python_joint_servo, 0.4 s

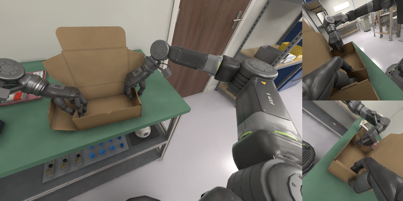R joints 102 58 -91 95 118 -64 -47, 509 -221 51, 0 0 -100, 20 98 0, 9, tips 15 36 122, 23 60 124, 7 60 124, -10 43 57, -22 41 52. L joints 85 18 -66 62 118 -86 -53, 521 8 46, -32 -14 -94, 14 97 -20, 0, tips 14 -38 124, 23 -49 125, 7 -52 125, -10 -43 56, -21 -42 51. Torso joints 181. Base. Head -32 38. Camera 148 -47 444, 56 -41 -72, -52 -85 9
right.servo_j([1.787, 1.012, -1.594, 1.656, 2.056, -1.120, -0.829])
right.gripper.move(0.009)
right.move_thumb(0.015, 0.036, 0.122)
right.move_index(0.023, 0.060, 0.124)
right.move_middle(0.007, 0.060, 0.124)
right.move_ring(-0.010, 0.043, 0.057)
right.move_little(-0.022, 0.041, 0.052)
left.servo_j([1.483, 0.317, -1.155, 1.074, 2.060, -1.509, -0.921])
left.gripper.move(0.000)
left.move_thumb(0.014, -0.038, 0.124)
left.move_index(0.023, -0.049, 0.125)
left.move_middle(0.007, -0.052, 0.125)
left.move_ring(-0.010, -0.043, 0.056)
left.move_little(-0.021, -0.042, 0.051)
torso.move(0.181)
base.move(0.000, 0.000, 0.000)
head.move(-0.552, 0.663)

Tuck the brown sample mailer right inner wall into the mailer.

right.servo_j([1.832, 0.939, -1.646, 1.653, 1.943, -1.183, -0.716])
right.gripper.move(0.014)
right.move_thumb(0.015, 0.033, 0.122)
right.move_index(0.023, 0.063, 0.125)
right.move_middle(0.007, 0.063, 0.124)
right.move_ring(-0.010, 0.043, 0.058)
left.servo_j([1.475, 0.312, -1.157, 1.061, 2.065, -1.513, -0.922])
left.move_thumb(0.026, -0.071, 0.107)
left.move_index(0.018, -0.031, 0.117)
left.move_middle(0.004, -0.032, 0.112)
